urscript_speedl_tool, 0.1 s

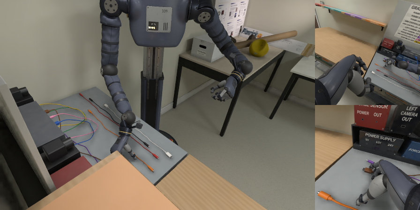R -107 770 560, 33 87 -38, -69 -5 -72, 72, tips 15 -12 123, 15 107 123, 7 43 74, -10 40 66, -21 39 60. L 291 492 773, -76 65 5, 8 1 100, 13, tips 17 -27 107, 17 -67 108, 6 -44 74, -10 -40 66, -21 -39 60. Base. Camera 786, 4 59 81, 100 -6 0

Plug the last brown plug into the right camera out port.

speedl(in_tool([-0.002, -0.016, 0.004, 0.00, 0.00, 0.00]), a=5) # right
rq_move(63) # right
set_thumb([0.000, 0.000, 0.000]) # right
set_index([0.004, 0.011, 0.002]) # right
set_middle([0.000, 0.000, 0.000]) # right
set_ring([0.000, 0.000, 0.000]) # right
set_little([0.000, 0.000, 0.000]) # right
speedl(in_tool([0.000, 0.000, 0.000, 0.00, 0.00, 0.00]), a=5) # left
rq_move(220) # left
set_thumb([0.000, 0.000, 0.000]) # left
set_index([0.000, 0.000, 0.000]) # left
set_middle([0.000, 0.000, 0.000]) # left
set_ring([0.000, 0.000, 0.000]) # left
set_little([0.000, 0.000, 0.000]) # left
set_base([0.000, 0.000, 0.00])
